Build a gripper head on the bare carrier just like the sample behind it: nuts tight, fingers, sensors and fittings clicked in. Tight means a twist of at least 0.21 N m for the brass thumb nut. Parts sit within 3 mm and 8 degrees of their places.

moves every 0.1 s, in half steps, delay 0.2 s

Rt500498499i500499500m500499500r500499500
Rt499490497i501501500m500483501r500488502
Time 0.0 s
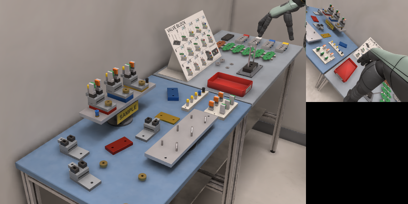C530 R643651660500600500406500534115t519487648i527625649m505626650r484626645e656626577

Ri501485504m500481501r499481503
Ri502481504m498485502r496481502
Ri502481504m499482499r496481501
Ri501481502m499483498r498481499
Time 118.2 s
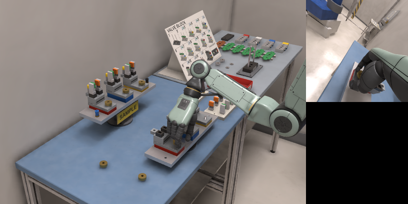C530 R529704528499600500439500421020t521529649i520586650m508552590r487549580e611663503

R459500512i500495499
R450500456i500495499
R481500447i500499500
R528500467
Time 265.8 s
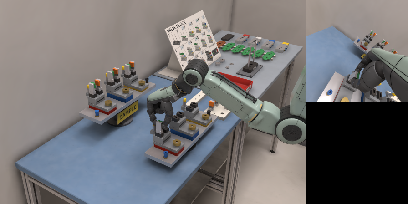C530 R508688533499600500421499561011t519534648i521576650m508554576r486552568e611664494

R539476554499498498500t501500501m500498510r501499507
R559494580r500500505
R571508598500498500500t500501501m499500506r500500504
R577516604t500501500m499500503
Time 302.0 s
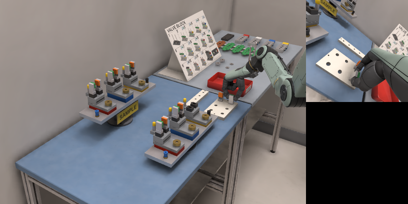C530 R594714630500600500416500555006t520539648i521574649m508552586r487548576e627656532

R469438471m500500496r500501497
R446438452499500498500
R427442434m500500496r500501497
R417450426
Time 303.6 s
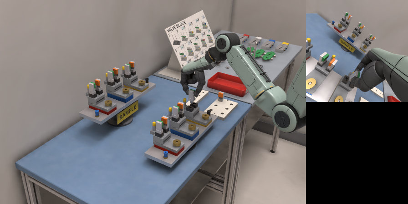C530 R541683582501600500417500555006t519539648i521574649m509554576r487552568e615663507

hold
R500500500
hold
R500500500500502500500
R499502498500506500500
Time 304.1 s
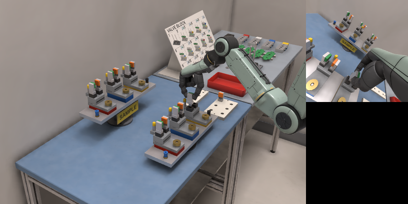C530 R540686581500600500417500555006t519539648i521574649m509554576r487552568e616663506

R501504497501508502500
R499504498501506502500
R498504501
R499504503t503515496
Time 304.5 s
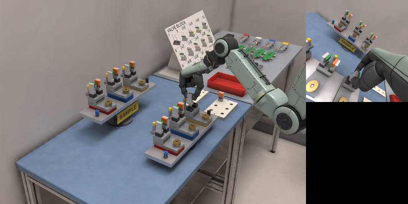C530 R540686581500600500419500558006t519539648i521574649m509554576r487552568e616664505

R499504503
R500506500
R500506500
R500508500
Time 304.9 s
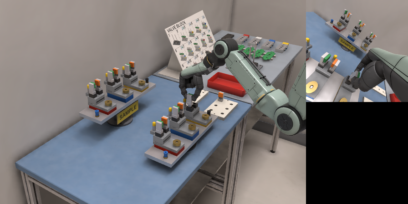C530 R540687581500600500419500559007t520539648i521574649m509554576r487552568e616664504

R500510500
R500510500
R500506500
hold
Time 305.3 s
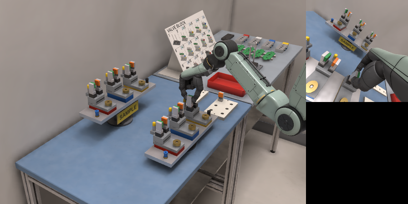C530 R540689581500600500419500559007t520538648i521574649m509554576r487552568e617664504

hold
Rt503520494i503482494
R500502500t504531488i505471488m500500501r500499500
Rt505533486i506469486
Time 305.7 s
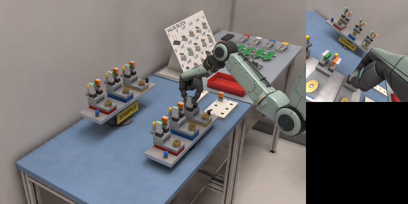C530 R540690581500600500419500559007t520538648i521574649m509554576r487552568e617664504

R500502500t504534486i504467485
R496504497t504533486m500500499
R499506498r500501500
R500506500
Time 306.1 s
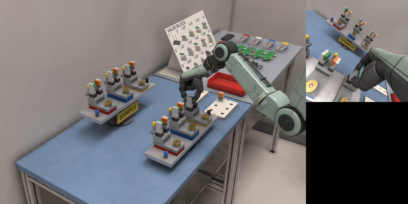C530 R540690581499600500420499559005t519540648i523573649m509554577r487551568e617664504

R500508500
R498510501
R499512498
R499516498
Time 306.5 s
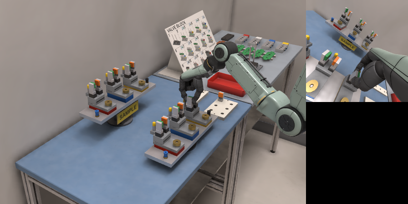C530 R540690581499600500419499559005t519540648i523573649m509554576r487552568e617664503

R498518501t507533486
R500520500499500498500
R497522499t505534486
R497524499
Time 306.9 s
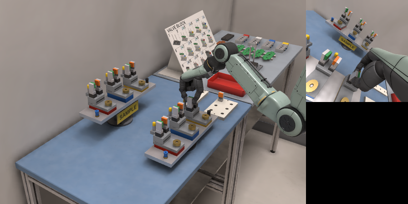C530 R540691581499600501419499559006t519539648i523572649m509554576r487552568e617664503

R496502502500500500500
R498502501499500498500
hold
hold
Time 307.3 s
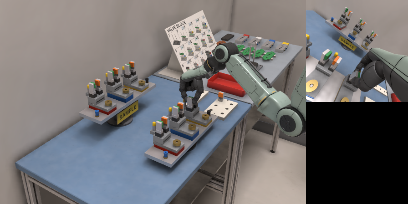C530 R540691581499600501420499559006t518539648i523572649m509554576r487552568e617664503

hold
hold
R497502499t505532488i504472488
Rt502515496i501487496
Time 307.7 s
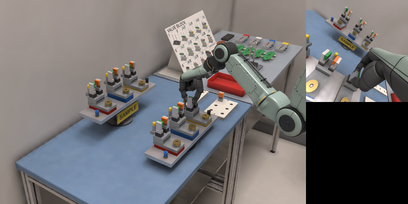C530 R540691581499600501420499560006t518538648i523572649m509554576r487552568e617664503

Rt501500500i501500500
R500500500t501500500
R500500500t501500500i501501500
R498496501t501500500
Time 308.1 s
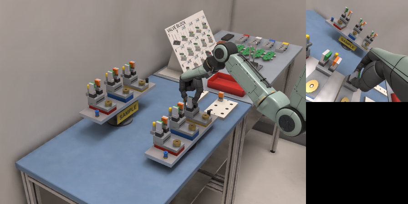C530 R540691581500600501420499559008t518537648i522573650m509554575r487552568e617664503

R500480500t501499500i500502500
R502464504t501495499i500505500m500499502r500499502
R516464523t501495499i498507500m500499507r500498506
R536476547499498498500t501496500i498505500
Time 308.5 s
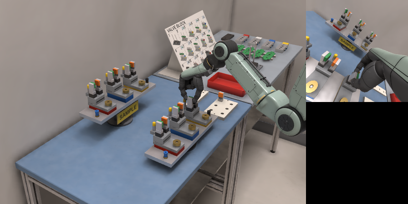C530 R540688581500600501420499559011t519535649i522575650m509554575r487552568e617664504

R555496575t500499500i498502500m499500507r500499507
R569514593t500501501m499500507r500499506
R574524599500498500500r500498505
R574530599m500499504r500499503
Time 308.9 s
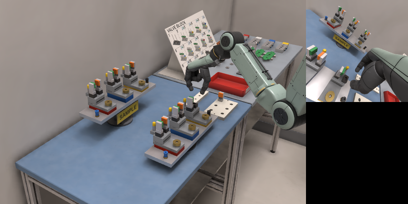C530 R549684593500600500419500559017t519531648i520581650m508553583r487550575e615663510

R573534597500498500500m500500502
R573536597m500500502r500500501
R572540595502498499500
R570546592
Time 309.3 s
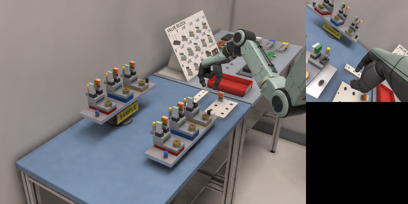C530 R566691615500600499418500557016t519532649i520581650m508552588r487549579e617659522

R562550580
R549554565
R529558539502498499500
R510558515
